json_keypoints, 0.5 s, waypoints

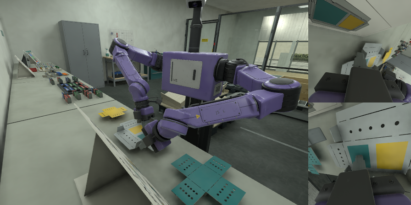R 445 21 42, 5 30 -95, -13 -94 -31, 0. L 539 90 60, -1 -67 -74, -1 -74 67, 0. Base. Camera 883 449 426, -70 -62 -35, -67 74 2
{"right": {"points": [439.0, -15.5, 156.5, 445.8, 30.2, 45.2, 443.3, 11.3, 39.1]}, "left": {"points": [540.4, 170.3, 148.9, 538.8, 82.3, 66.7, 538.9, 97.1, 53.3]}, "base": [0.0, 0.0, 0.000]}

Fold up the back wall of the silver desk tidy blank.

{"right": {"points": [440.2, -16.7, 142.2, 446.3, 29.5, 31.2, 443.7, 10.6, 25.0]}, "left": {"points": [555.9, 134.0, 108.0, 556.4, 46.2, 25.6, 556.3, 61.1, 12.2]}, "base": [0.2, 0.0, -0.001]}
